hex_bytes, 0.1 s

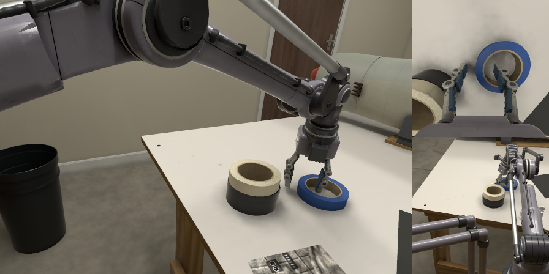R 255 338 532, 5 98 20, 97 0 -24, 58. Camera 368, 2 40 92, 100 -6 0

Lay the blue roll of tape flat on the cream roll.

7FE7FF80580080080074D
